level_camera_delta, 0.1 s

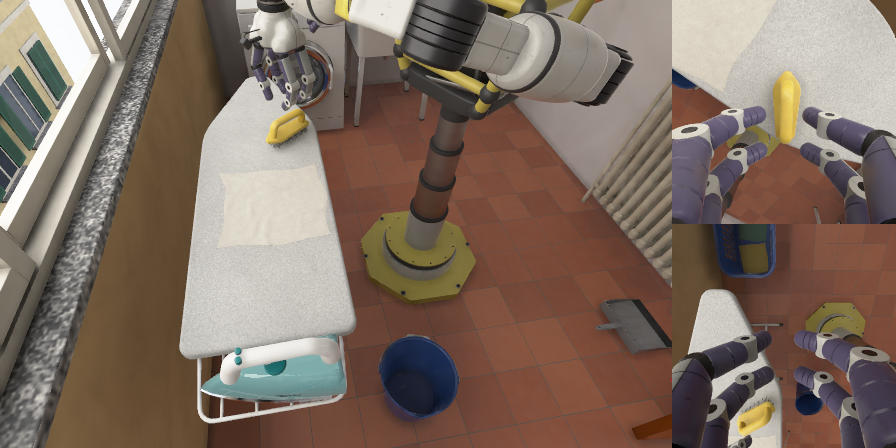R -114 529 1349, 0 100 0, 98 0 18, 31, tips 29 -29 235, 29 28 235, -29 28 235, -29 -28 235. L -154 595 1005, 0 100 -2, -72 1 70, 50, tips 29 38 235, 29 -38 235, -29 -38 234, -29 38 235. Camera 1632, 0 76 64, 100 0 0

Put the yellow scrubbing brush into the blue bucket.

R500500500500500500501t500500500i500500500m500500500r500499500 L499502505502499501500t500500500i500500500m500500500r500500500
